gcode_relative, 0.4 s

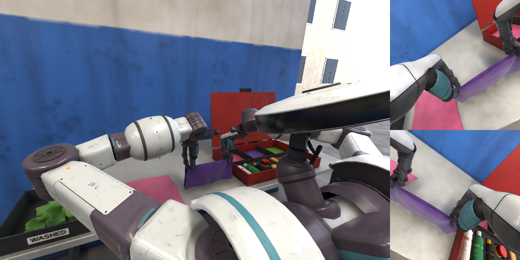R 685 -180 959, -1 4 -100, 100 8 -1, 3, tips 21 40 154, 30 63 155, 5 64 154. L 683 24 957, -1 -3 -100, -100 6 1, 3, tips 21 -41 154, 30 -64 155, 5 -65 155. Base. Camera -59 343 1361, 87 -40 -28, -41 -91 2

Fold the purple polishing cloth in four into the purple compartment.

T1 G91 G1 X14.5 Y1.3 Z-27.0 A-0.2 B2.3 C-0.1 S0.0
T2 G91 G1 X14.4 Y0.5 Z-27.8 A-0.3 B2.2 C0.0 S0.0
